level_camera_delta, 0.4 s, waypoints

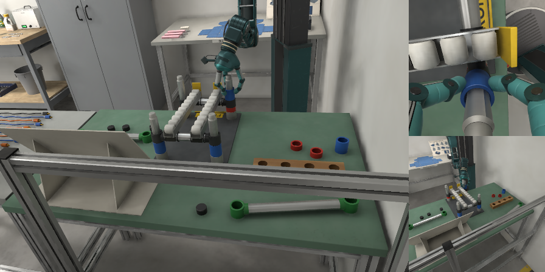R 38 529 1135, 0 100 0, 78 0 63, 33, tips 0 -24 152, 22 12 152, -23 13 152. Base. Camera 664, -6 54 84, 99 11 0

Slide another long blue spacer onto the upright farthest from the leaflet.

R500499500500500500501t500499500i501500500m499501500 B500500500
